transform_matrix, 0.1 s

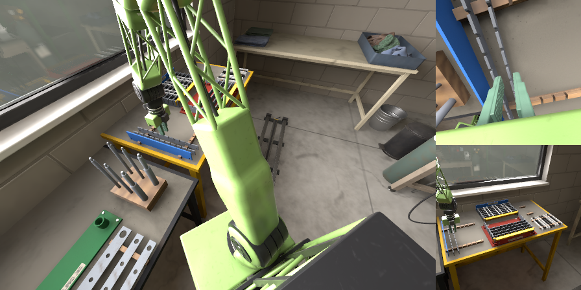R 636 138 59, 0 0 -100, 65 -76 0, 19. Base. Camera 9 159 627, 58 -30 -76, -46 -89 0
matrix: 0.757 0.654 0.004 0.636 0.654 -0.757 -0.001 0.138 0.003 0.003 -1.000 0.059; gripper: 0.019
base: 0.000 0.000 0.000

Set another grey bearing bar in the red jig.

matrix: 0.758 0.653 0.004 0.636 0.653 -0.758 0.000 0.138 0.003 0.002 -1.000 0.054
